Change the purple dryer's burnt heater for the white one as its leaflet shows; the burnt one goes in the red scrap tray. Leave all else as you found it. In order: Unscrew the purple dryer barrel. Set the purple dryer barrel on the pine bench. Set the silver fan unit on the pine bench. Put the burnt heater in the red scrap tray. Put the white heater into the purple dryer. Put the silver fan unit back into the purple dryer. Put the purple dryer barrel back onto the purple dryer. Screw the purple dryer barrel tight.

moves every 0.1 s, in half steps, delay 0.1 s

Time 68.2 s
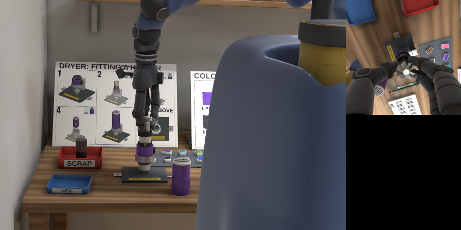C514 R486605646500600507528493596016t500481676i515519677m485520677e584466632

Rt500499500i500501500m500501500
Rt500498500i500502500m500502500
Rt500497500i500503500m500503500
Rt500496500i500504500m500504500
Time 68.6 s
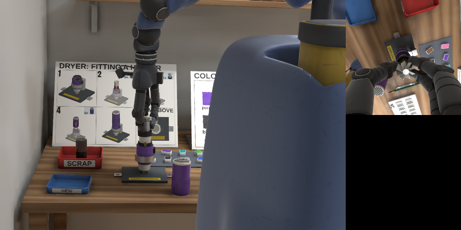C514 R486604646500600507528493596020t500479676i515521678m485521678e584466632

Rt500487500i500513500m500514500
R500496497t500485500i500514500m500515500
R500484497m500511500
R500468497t500497500i500503500m500502500
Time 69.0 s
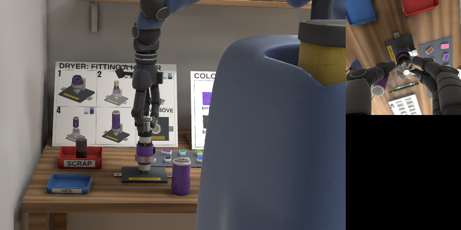C514 R486604646500600507527493596036t500471676i515528678m485529678e584466632

R502442493500498500500t500492500i500508500m500507500
R510428484500496500500
R532446461497488500500
R553482439496478498500
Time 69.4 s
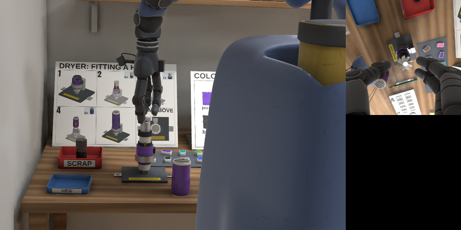C514 R487596646500600507527493596055t500460676i515538678m485538678e589460628

R559516434496476498500e545490502
R558540435494476499500e536502512
R553556439494478499500
R549562442494480499500
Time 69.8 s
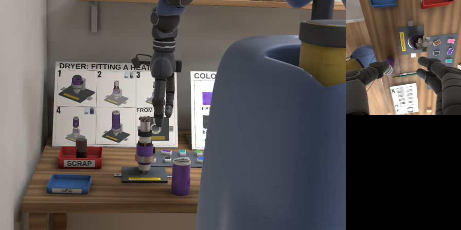C514 R498594633499600505512495599064t500456676i515542678m485542678e599457627

R545564445496482498500
R542558450496484498500
R531542462496488498500
R520526474496492498500
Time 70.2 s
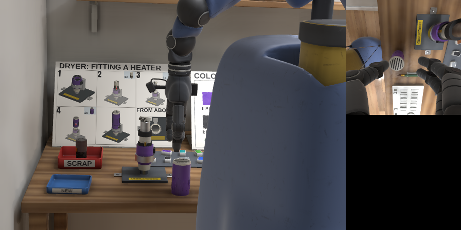C514 R508608621500600502497498600064t500456676i515542678m485542678e601461632

R510512487
R503502495500498500500
hold
R497498497
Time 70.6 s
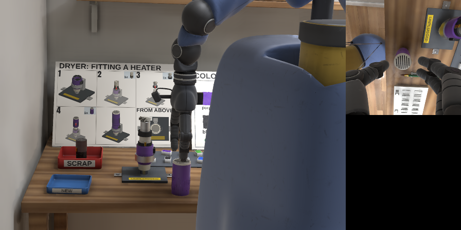C514 R512613617500600500492500600064t500456676i515542678m485542678e601463634

R497500497
R499514496e491506505
R501530494e485514510
R501546494
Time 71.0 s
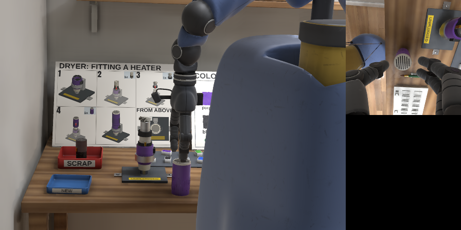C514 R512614617500600500492500600064t500456676i515542678m485542678e600463634

R500554497t500504500i500496500m500496500
R499552498t500511500i500488500m500488500
R499538498500500500500t500512500
R500520497t500511500i500489500m500489500
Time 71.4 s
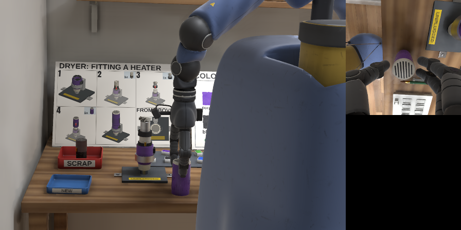C514 R512625617500600500492500600057t500460676i515539678m485539678e595470639

Rt500506499i500496499m500496499
Rt500514496i500490497m500490497
Rt500523492i500483495m500482495
Rt500524491i500482494m500481494
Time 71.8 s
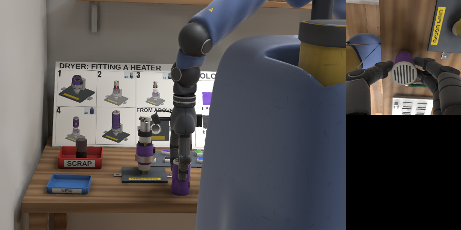C514 R512628617500600500492500600040t500468676i515531677m485531677e593472640

R497496497t500525491i500480494m500479494
R497486497
R499472498t500524492i500481495e512484490
R500452497t500523492e523472481
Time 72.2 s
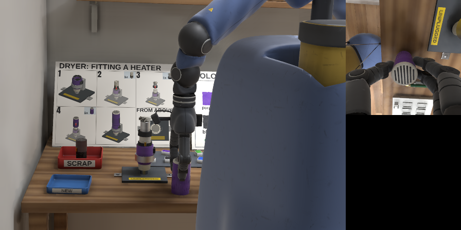C514 R512627616500600500492500600038t500469675i515530677m485531677e594471640

R500438497e531466478
R497444497i500482495m500481495e527474483
R499462498e518484488
R499482498t500522493i500483495
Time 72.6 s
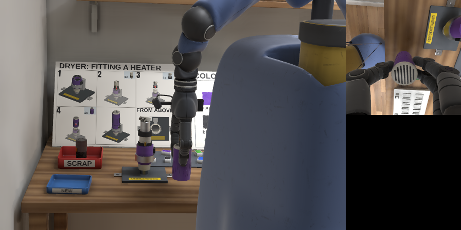C514 R512616616500600500492500600038t500469675i515529677m485531677e599464635

hold
Rt500521493m500482495
Ri500484495
R499496498
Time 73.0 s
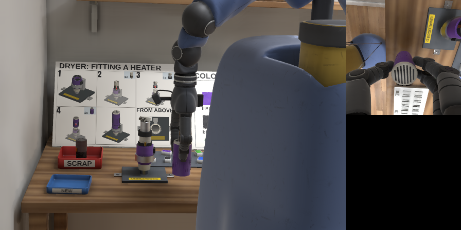C514 R512614617500600500492500600038t500469676i515530677m485531677e600463634

R494486505
R486474511500502500500t500520493m500483495
R476452522500504500500
R468434531502504499500
